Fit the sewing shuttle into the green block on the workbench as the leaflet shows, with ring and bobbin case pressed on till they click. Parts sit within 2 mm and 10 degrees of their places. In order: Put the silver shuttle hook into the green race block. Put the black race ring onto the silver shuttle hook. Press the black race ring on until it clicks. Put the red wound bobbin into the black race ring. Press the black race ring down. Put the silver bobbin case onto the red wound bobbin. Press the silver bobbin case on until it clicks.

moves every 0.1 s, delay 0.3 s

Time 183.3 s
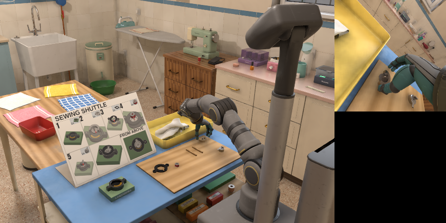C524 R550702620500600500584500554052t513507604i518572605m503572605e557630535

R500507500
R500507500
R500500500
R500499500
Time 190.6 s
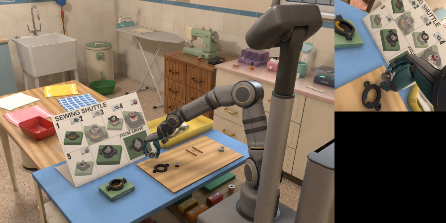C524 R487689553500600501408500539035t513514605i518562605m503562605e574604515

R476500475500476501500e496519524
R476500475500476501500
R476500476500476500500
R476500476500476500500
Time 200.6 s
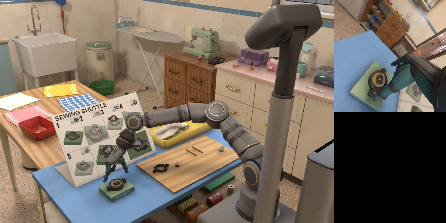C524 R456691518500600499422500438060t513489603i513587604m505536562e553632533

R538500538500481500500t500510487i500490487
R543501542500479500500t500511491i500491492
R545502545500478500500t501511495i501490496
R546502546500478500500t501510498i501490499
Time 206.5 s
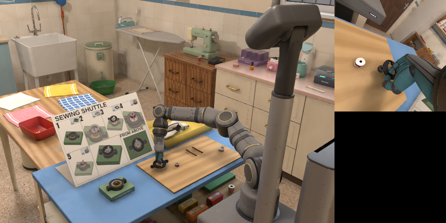C524 R498699560500600500478500402002t515528590i515548593m505537553e567644545

R488494487500525501500
R488496487500525501500
R488497487500524501500i505482486
R489498487500524501500
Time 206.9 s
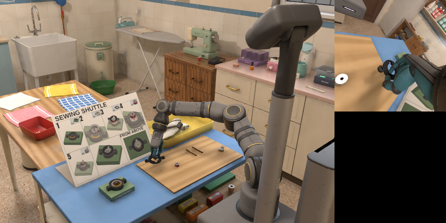C524 R494693556500600501452501412002t515528590i515548593m505537553e574639545

R489499487500525501500
R489500487500525501500
R489500487500525501500
R488500487500524501500
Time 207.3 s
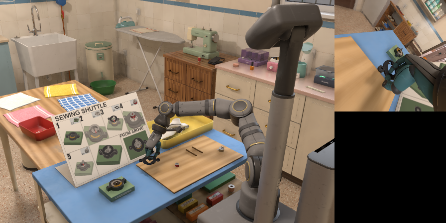C524 R490693551500600501429501429002t515528591i515548592m505537553e579633543

R488499487500524501500
R488499487500524501500
R488499487500525501500
R488499487501525501500
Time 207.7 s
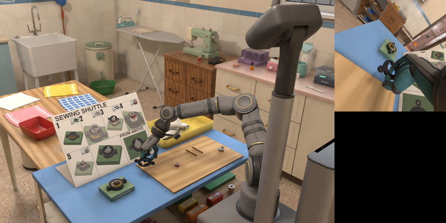C524 R486693547500600501412501453002t515528591i515548592m505537553e580625539

R488500486501525501500
R489500486501524501500
R489500486500524501500
R489499487500525501500
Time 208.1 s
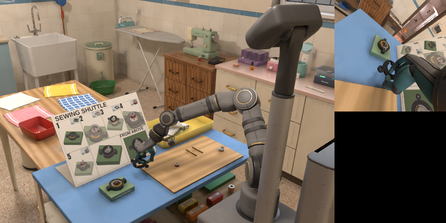C524 R482693542500600502402500481002t515528591i515548592m505537553e577615531

R488499487500525501500
R488499487501525501500t501518490i504482485
R488499487501525501500
R488498488501525501500
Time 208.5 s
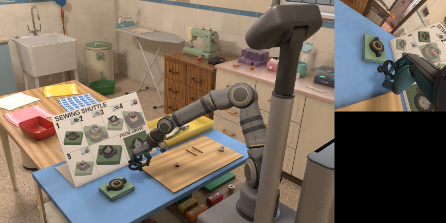C524 R478693537500600502400500509002t515528591i515548592m505537553e569607518

R488498487500525501500
R488498487500525501500
R488498487500525501500
R488498488501525501500
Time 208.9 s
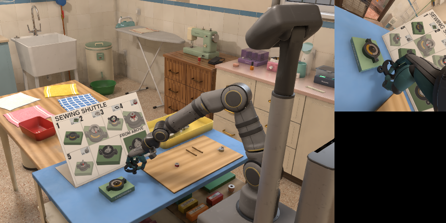C524 R474694533500600503407499538002t515528591i516548592m505537553e560603502

R488499488501525501500e483506478
R488499488501525501500
R488500488501525501500
R488500487500525501500
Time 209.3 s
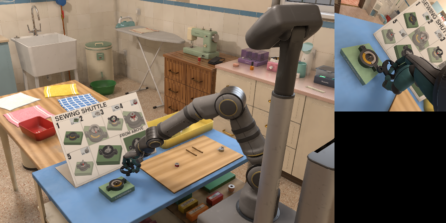C524 R470693528499600502422498563002t515528591i516548592m505537553e554604491

R488500487500525501500
R489500487500525501500
R489500487500524501500
R489501487500524501500
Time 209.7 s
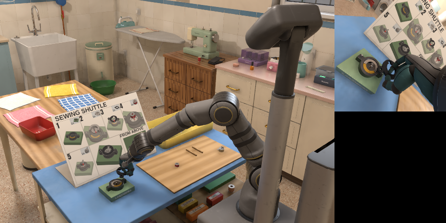C524 R465693524499600503444497582002t515528591i516548592m505537553e548607487

R488501487500524501500
R489502488500524501500
R489502488500522500500
R491503490500520500500
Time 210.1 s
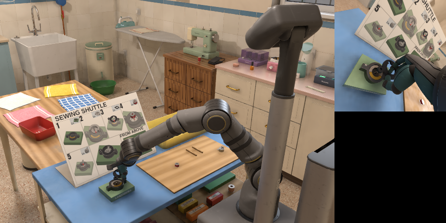C524 R461693519499600503469496595002t515528591i516548592m505537553e541613483

R492504492500517500500
R494505494500514501500
R496506496500510501500
R498507498
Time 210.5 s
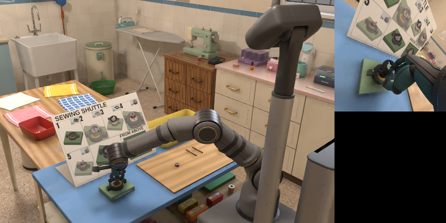C524 R458694515499600504495496600002t515528591i516548592m505537553e534621480

hold
R500502500500501500500
hold
hold
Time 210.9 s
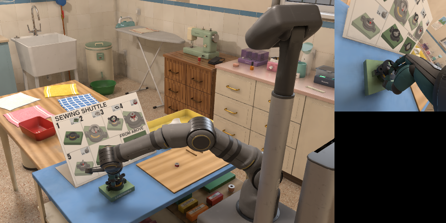C524 R456697513499600504506496600002t515528591i516548592m505537553e532624480

hold
Rt502518490i504481484
hold
hold
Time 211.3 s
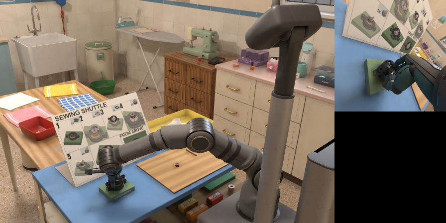C524 R456697513499600504507496600002t515528591i516548592m505537553e531625480

hold
hold
hold
R501499502500499502500
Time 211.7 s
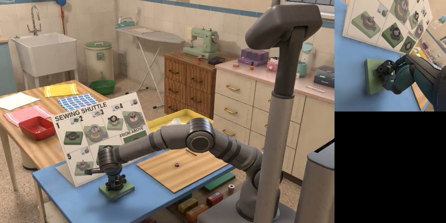C524 R456697513499600504507496600002t515528591i515548592m505537553e531625480

R502500503500498505500
R503502503500497505500
R503504502500498505500
R502505501
R501506500
R501505501
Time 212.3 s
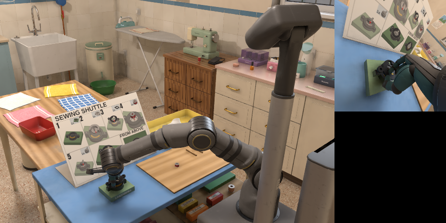C524 R456697514495600504505496600002t515528591i515548592m505537553e533622480

hold
hold
hold
hold
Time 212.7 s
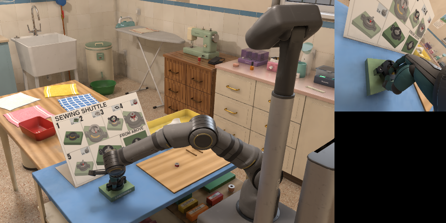C524 R457700514493600504504497600002t515528591i515548592m505537553e533622479

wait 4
Rt501511495i502489492
Rt500501500i500499500
Rt500499500i500501500
Rt499498500i499502500
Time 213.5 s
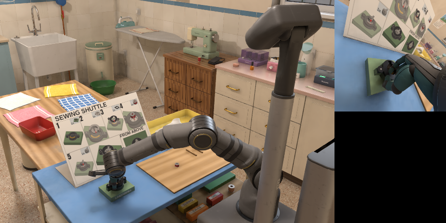C524 R457700514493600504505497600002t515528591i516548592m505537553e533622479

Rt499497500i499503500
Rt500497500i499503500
R501500501t500496500i499506500m500499503
Rt500498500i499504499m500499506
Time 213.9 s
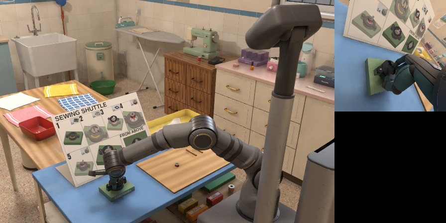C524 R457700514493600504505496600005t515526591i516550593m505537553e533622479

Rt500500499m500499506
Rm500500505
R501497502t500501500i500501500m500500504
R501493504499500499500
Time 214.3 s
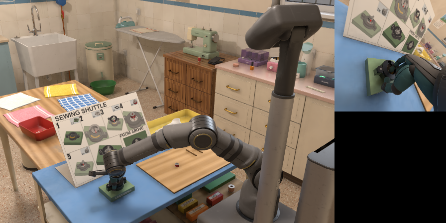C524 R457700514493600504505496600010t514523591i515554592m505536558e533622479

R501491508498500497500t499495500i499506499
R501493513497500495500t499491500i499509500
R501497515497500495500
R501499513497500496500
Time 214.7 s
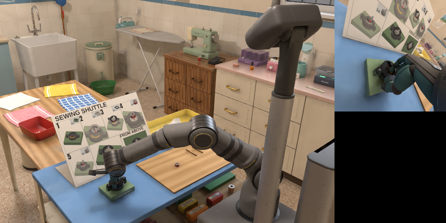C524 R457698515494600503504497600010t514523591i514556592m505536562e533622480

R501500509498500497500
hold
hold
hold
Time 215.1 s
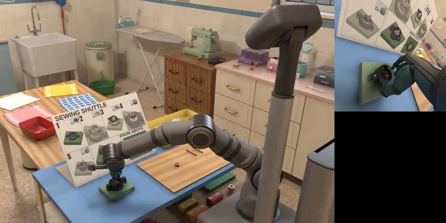C524 R457697519499600500504500600022t513515591i514564592m505536562e532623483

hold
R501501501
R501504501
R501506501
R500507501
R500507500
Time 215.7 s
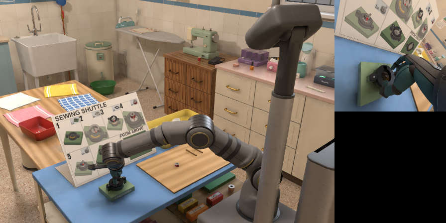C524 R457698519500600500504500600022t514515591i514564592m505536562e532624483

R500508500i500501500
R500499501
R500499501i500501501
Rt500499501
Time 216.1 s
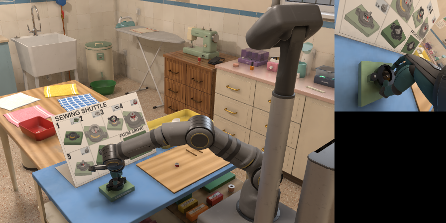C524 R457699519500600500505500600022t513515590i514564591m505536562e532624483

Ri500501501
hold
Ri500501501
R501498501
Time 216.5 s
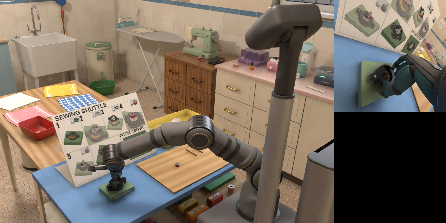C524 R457699519500600500504500600023t513514591i514564591m505536562e532624483

R502490502
R506482505
R516475512
R529475520t500504500i500496500
R541483529t500504499i500495499
R550491534500501500500t500500499i500499500
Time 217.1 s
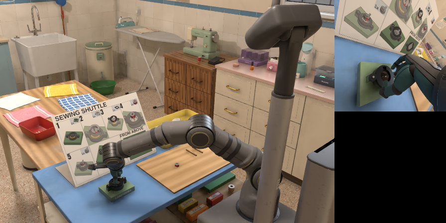C524 R458696520500600500504500600024t513514591i514565592m505536562e534621484

R554499537t500501499i500497499
R555501538t501508498i502490497m500500498
R555502538500501500500t500501501i500499500m500500501
R555502538t500499501
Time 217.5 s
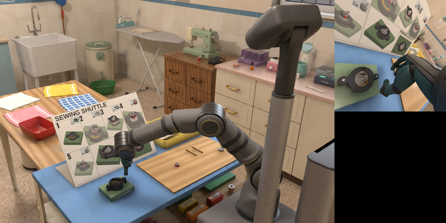C524 R471690529500600500505500600020t513517590i514562592m505536562e544610486

R556501539t500497501
R555502538500501499500
R554502538
R552504536500502499500
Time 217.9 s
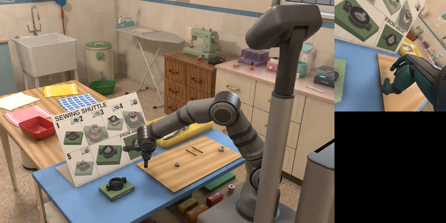C524 R490691542499600500505500600017t514519590i514559591m505536562e555603489

R546508532
R538513526
R527519519
R517521512
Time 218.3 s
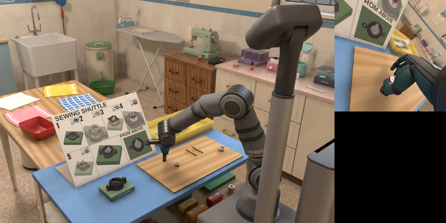C524 R508692555500600500507500600018t514518590i514561591m505536563e562600492

R508519506
R503513503
R501507501
hold
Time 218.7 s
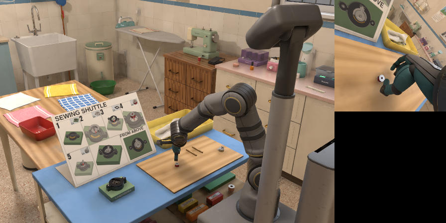C524 R516698561500600500507500600018t514518590i514561591m505536563e561601494

hold
R500500501
hold
hold
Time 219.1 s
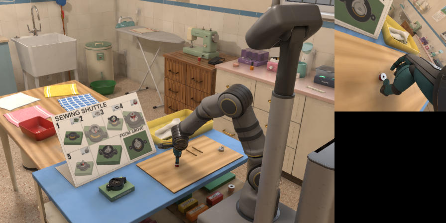C524 R517701561500600500507500600018t514518590i514561591m505536563e559602494

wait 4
R501507501
R501514501
R501517501
R501514501
R501509501
hold
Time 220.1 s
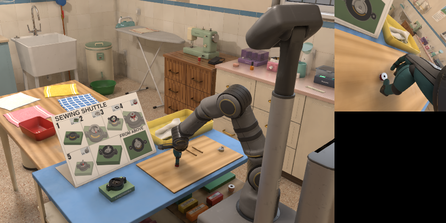C524 R517703562500600500507500600018t514518590i514561591m505536563e557603494

hold
Rt500503500i500497500
Rt501505500i501495500
hold
